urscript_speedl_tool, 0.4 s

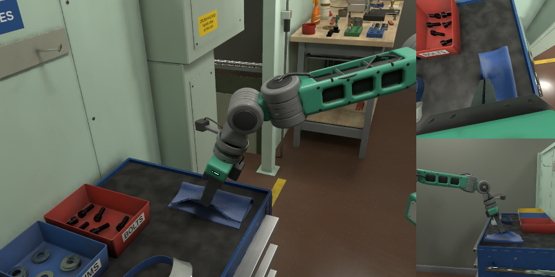R -36 557 724, -36 92 14, 36 0 93, 3. Camera 1564, -3 48 88, 100 6 0

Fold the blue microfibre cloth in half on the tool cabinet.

speedl(in_tool([0.004, -0.011, 0.002, -0.04, 0.00, 0.08]), a=5)
rq_move(255)
